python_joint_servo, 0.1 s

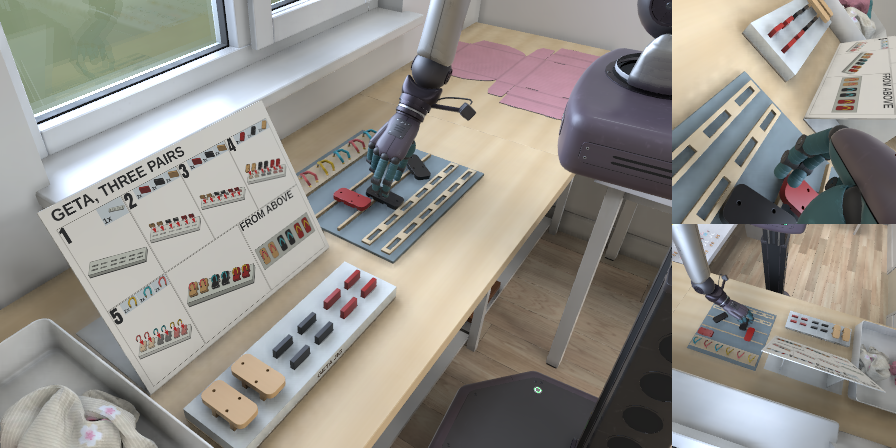R joints 18 72 -4 93 -111 -46 5, 469 -44 60, 15 0 -99, 2 100 1, 52, tips 15 13 124, 23 80 125, 6 80 125, -10 40 66, -22 39 60. Torso joints 864. Base. Camera 58 839 703, 41 -67 -61, -85 -52 0
arm.servo_j([0.321, 1.264, -0.078, 1.631, -1.937, -0.800, 0.084])
arm.gripper.move(0.052)
arm.move_thumb(0.015, 0.013, 0.124)
arm.move_index(0.023, 0.080, 0.125)
arm.move_middle(0.006, 0.080, 0.125)
arm.move_ring(-0.010, 0.040, 0.066)
arm.move_little(-0.022, 0.039, 0.060)
torso.move(0.864)
base.move(0.000, 0.000, 0.000)

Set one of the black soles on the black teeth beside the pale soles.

arm.servo_j([0.321, 1.290, -0.074, 1.611, -1.929, -0.795, 0.076])
arm.move_thumb(0.015, 0.014, 0.124)
arm.move_index(0.023, 0.080, 0.126)
arm.move_middle(0.006, 0.081, 0.125)
arm.move_little(-0.021, 0.039, 0.059)
